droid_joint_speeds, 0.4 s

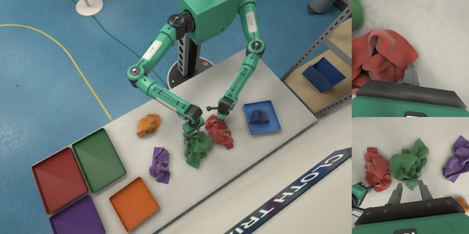R joints 89 66 -84 89 86 -86 22, 638 -487 971, 17 0 -99, 0 -100 0, 45. L joints 83 -23 -107 42 97 -75 -67, 601 -243 796, 0 -1 -100, -75 67 0, 0. Torso joints 585. Base. Camera 846 -719 2015, -31 17 -94, 52 85 -1

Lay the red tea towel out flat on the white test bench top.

[0.00, -0.03, 0.00, 0.02, -0.01, -0.01, 0.06, 0.59, -0.01, 0.04, 0.15, 0.08, -0.15, -0.10, 0.05, 0.87, 0.001, 0.000, 0.000, 0.000]
